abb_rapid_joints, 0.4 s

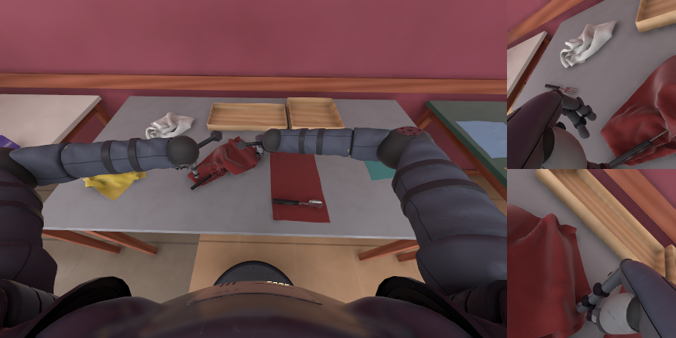R joints 77 22 -103 87 38 -57 78, 608 -29 18, 3 2 -100, 99 15 3, 0, tips 11 46 123, 24 46 124, 6 65 124, -10 43 56, -22 42 51. L joints 77 48 -95 124 42 -100 116, 477 222 92, 0 0 -100, -76 -65 0, 48, tips 15 -10 125, 22 -86 127, 6 -62 116, -10 -40 66, -22 -39 60. Torso joints 684. Base. Head 0 54. Camera 123 0 585, 58 0 -81, 0 -100 0
T_ROB_R: MoveAbsJ [77.0,21.8,-102.8,87.0,38.2,-56.7,78.0], vmax, fine, tool0;
T_ROB_R: g_MoveTo 0.0;
T_ROB_R: Set_thumb [10.6,46.1,123.1];
T_ROB_R: Set_index [24.5,46.0,124.3];
T_ROB_R: Set_middle [6.2,64.6,124.1];
T_ROB_R: Set_ring [-9.7,43.3,55.7];
T_ROB_R: Set_little [-21.9,41.7,50.9];
T_ROB_L: MoveAbsJ [76.9,48.5,-94.6,123.7,41.6,-100.3,116.2], vmax, fine, tool0;
T_ROB_L: g_MoveTo 48.5;
T_ROB_L: Set_thumb [14.5,-10.4,125.4];
T_ROB_L: Set_index [21.8,-85.9,127.3];
T_ROB_L: Set_middle [5.6,-61.8,116.2];
T_ROB_L: Set_ring [-10.2,-40.3,66.1];
T_ROB_L: Set_little [-21.7,-39.2,59.6];
Set_torso [683.7];
Set_base [0.0,0.0,0.0];
Set_head [0.0,54.4];

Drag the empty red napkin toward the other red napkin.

T_ROB_R: Set_thumb [16.5,53.5,120.7];
T_ROB_R: Set_index [22.2,42.6,123.2];
T_ROB_R: Set_middle [6.6,63.8,123.4];
T_ROB_R: Set_ring [-10.2,43.0,55.6];
T_ROB_R: Set_little [-21.5,41.7,50.9];
T_ROB_L: MoveAbsJ [76.9,48.5,-94.6,123.6,41.5,-100.2,116.1], vmax, fine, tool0;
T_ROB_L: g_MoveTo 72.4;
T_ROB_L: Set_thumb [15.5,12.7,122.9];
T_ROB_L: Set_index [15.7,-105.4,123.5];
T_ROB_L: Set_middle [6.1,-43.3,77.6];
T_ROB_L: Set_ring [-10.3,-40.3,66.2];
T_ROB_L: Set_little [-21.4,-39.2,59.7];
Set_base [0.1,0.0,0.0];
